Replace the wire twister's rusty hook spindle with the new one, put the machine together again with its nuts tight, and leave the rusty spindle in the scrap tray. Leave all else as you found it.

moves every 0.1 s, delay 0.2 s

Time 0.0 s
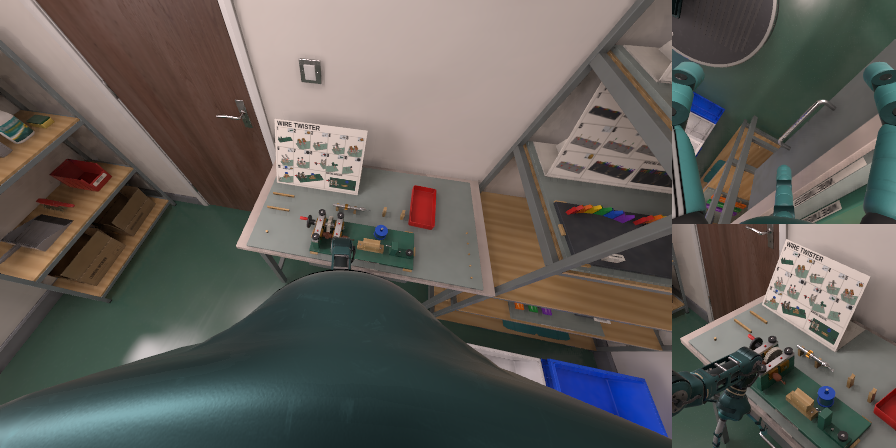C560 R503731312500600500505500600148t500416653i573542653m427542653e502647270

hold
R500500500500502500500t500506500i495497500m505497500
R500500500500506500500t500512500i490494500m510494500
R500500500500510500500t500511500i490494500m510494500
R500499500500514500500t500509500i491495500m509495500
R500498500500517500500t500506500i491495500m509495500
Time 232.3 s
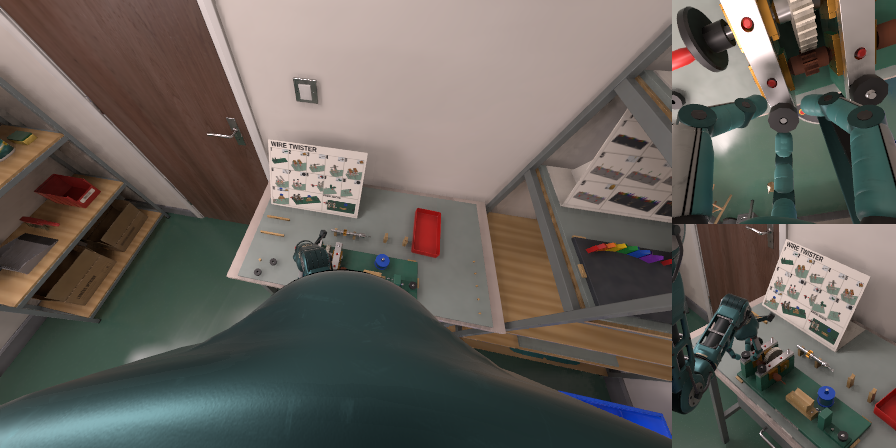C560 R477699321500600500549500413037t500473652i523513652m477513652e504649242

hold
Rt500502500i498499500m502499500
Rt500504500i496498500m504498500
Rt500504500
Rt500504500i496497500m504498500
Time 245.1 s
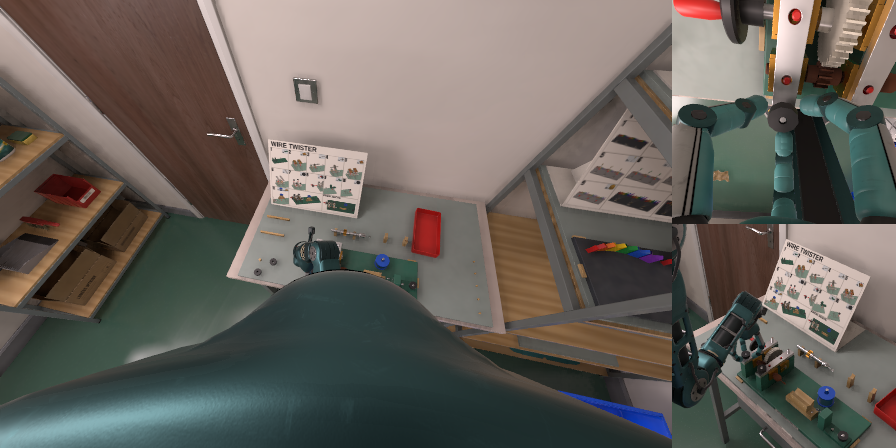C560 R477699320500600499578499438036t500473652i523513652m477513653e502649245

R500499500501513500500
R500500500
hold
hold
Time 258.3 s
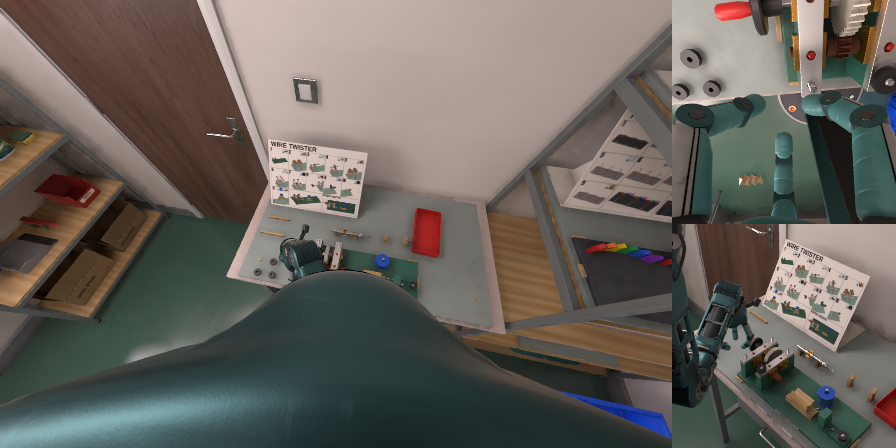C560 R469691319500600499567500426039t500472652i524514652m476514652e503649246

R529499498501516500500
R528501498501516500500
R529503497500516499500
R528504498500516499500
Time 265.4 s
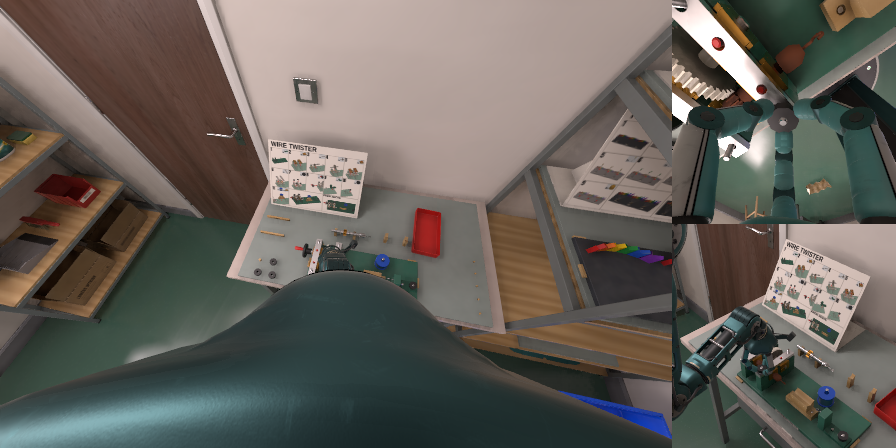C560 R497700317501600500524500403023t500480651i517510651m482510652e502648233

R501499500500459501500t500526484i469482477m533481475
R500499501499459501500t500530482i467481473m536479471
R500499500499459500500t500531480i466480471m537478469
R500498500500459500500m536478469
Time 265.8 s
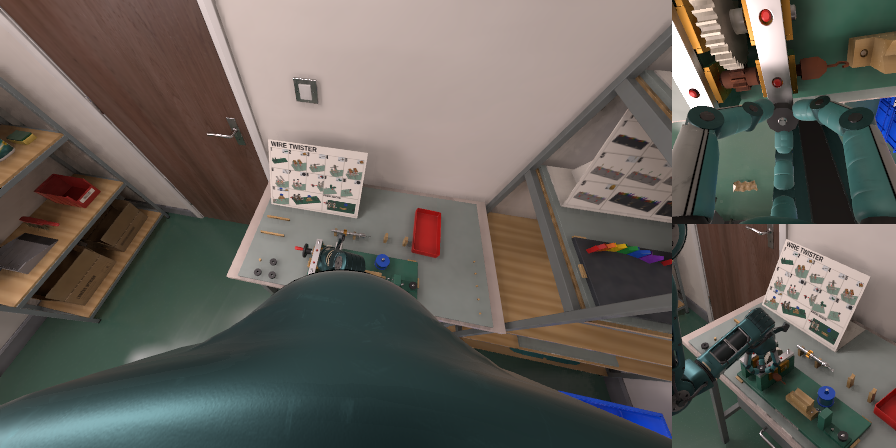C560 R497700317500600500573500431021t500481651i516509651m483510651e500649238

R500499500500459500500i466480472m536479470
R500499500499459500500t500530481
R500499500499461500500t500522488i475485483m527484482
R500499500499476500500t500508496i491494495m510494495
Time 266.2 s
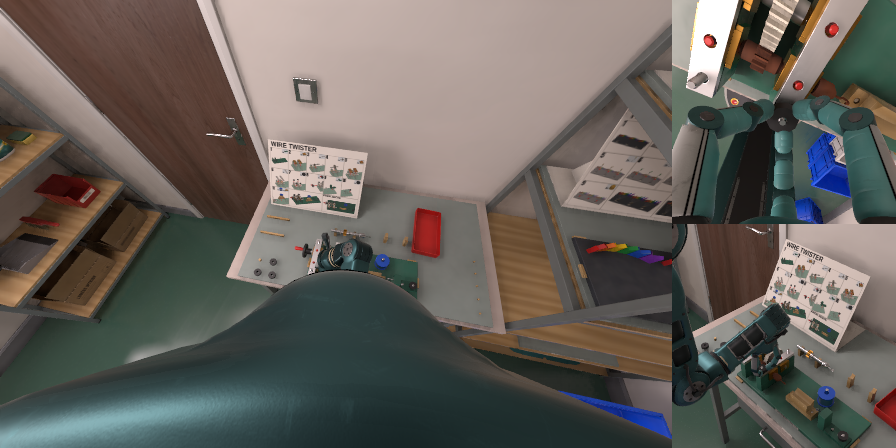C560 R496700317501600500599500486021t500481651i516509651m483510651e501649248

Rt500499500i501500500m500500501
R500499499500499500500t500499500m499500500
Rt500499500i501501500m499501500
Rt500499500i501501500m499501499
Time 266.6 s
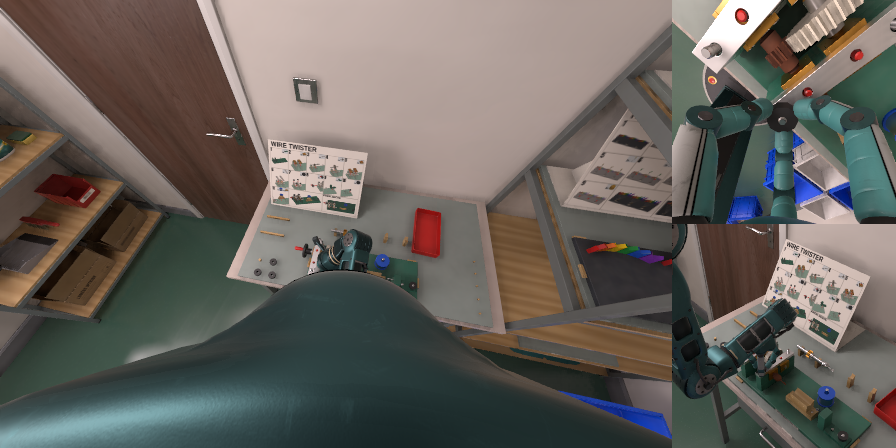C560 R496700317500600500599500515025t500479651i517510651m482511652e502649255

Rt500498499i501501499m498501499
Rt500498499i501501499
Rt500499500
Ri501501500m499501500
R500500500500503500500t500499501i502501501m498501501
R500500501500520500500t500498501i503502502
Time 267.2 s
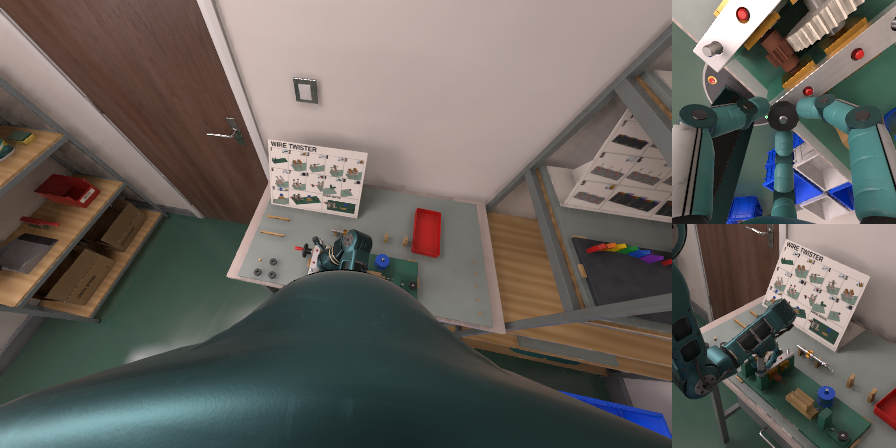C560 R496700317500600500599500515030t500476651i520511651m479512651e502649255

R500500501500538500500t500498501m498501501
R500500499500547500500t500498501i502501501
R501500499501548500500
R500500499501548500500
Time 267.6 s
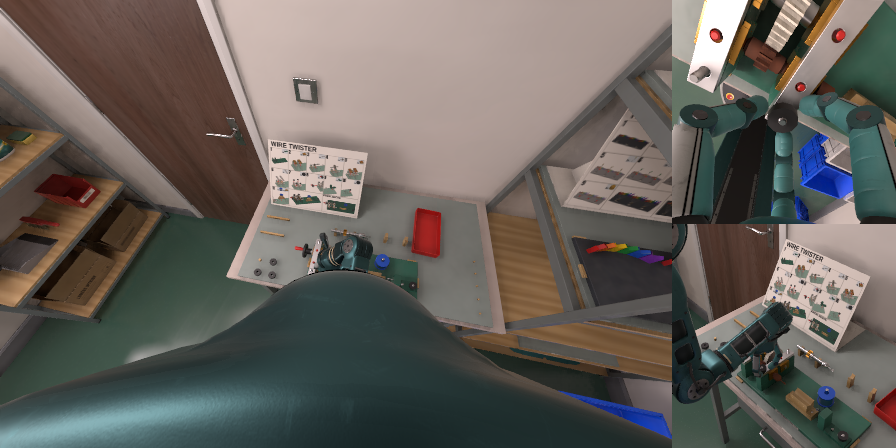C560 R496700317500600499597499477035t500474652i522513652m477513652e501649250

R500500500501548499500
R500500500501548499500
R500500500501546500500
R499499501501533500500
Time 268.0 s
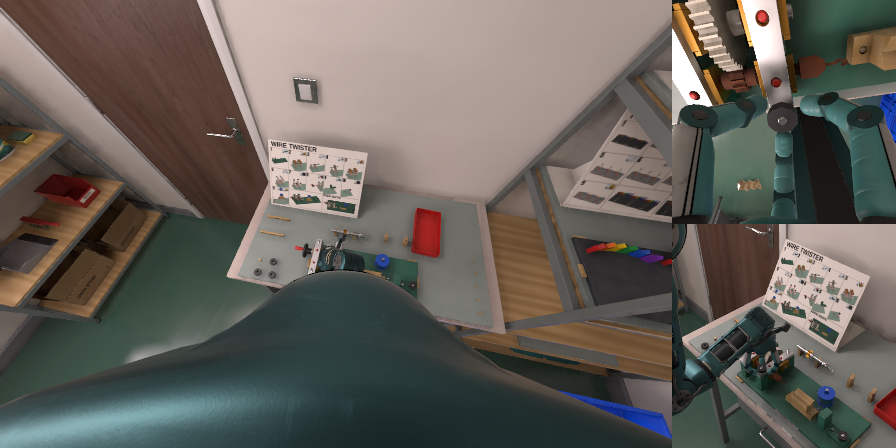C560 R497700317500600499558499418036t500473653i523513652m477513652e500649239

R499499501501518500500
R499500500500508500500
hold
R500500500
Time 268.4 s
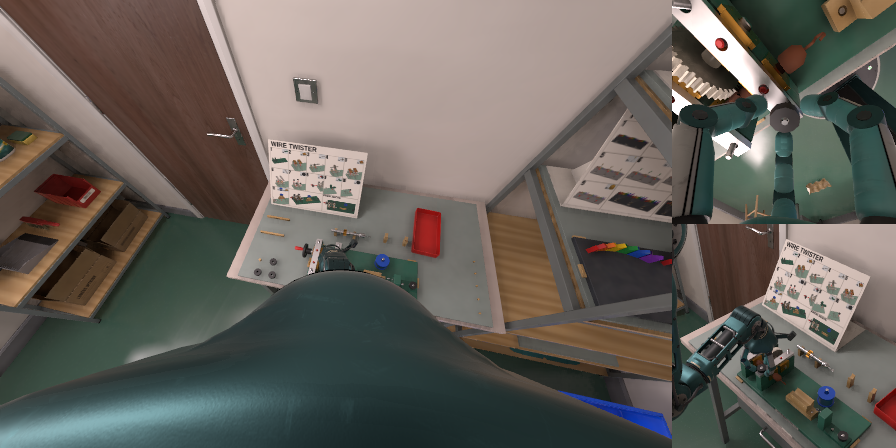C560 R497700317500600500520500402036t500473653i523513652m477513652e502648234

Rt500503500i498499500m502499500
Rt500505500i496497500m504498500
Rt500506500
Rt500505500i496497500m504498500
Rt500501499i499499499m501499499
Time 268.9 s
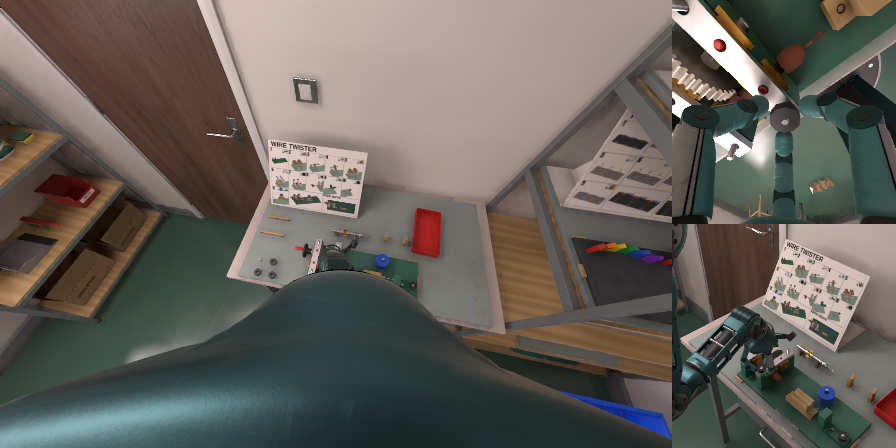C560 R497700317500600500519500402032t500476653i521512653m478512652e502648234

Rt500508496i489494494m511493494
Rt500517491i477487486m523487486
Rt500525485i468482477m532481477
R500499500500497500500t500530481i463479470m537478470
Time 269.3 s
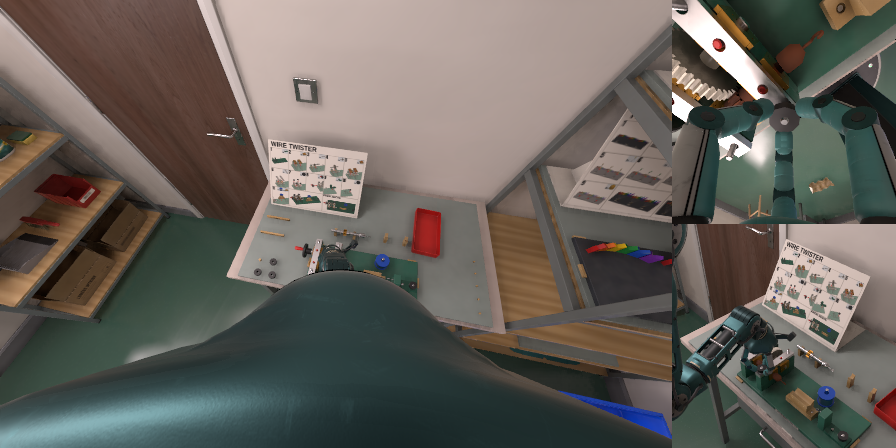C560 R497700317500600500519500402024t500481651i518510652m481511652e502648234

R500499500500483500500i463479469m537478469
R500499500500468500500
R500499500500461500500i464479470
R500499500500459500500m537479470
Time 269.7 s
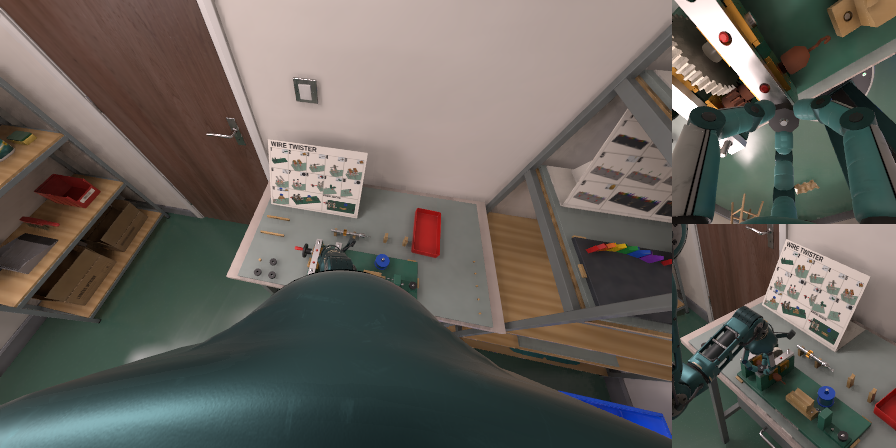C560 R497700317500600499535499406021t500482651i516509651m482510651e501648234

R501499499500458500500
R501499499500459500500
R501499499500459500500i465480471
R501499499499459500500
